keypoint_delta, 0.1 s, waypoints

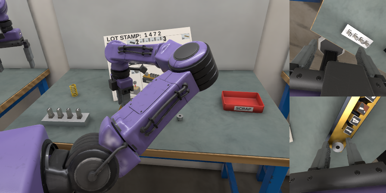R -106 451 701, -1 100 1, 51 1 -86, 38. L -474 270 702, 0 100 0, 97 0 25, 94. Camera 519, -3 52 86, 100 5 0

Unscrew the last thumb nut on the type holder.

R499500500542499508463499493 L500500500
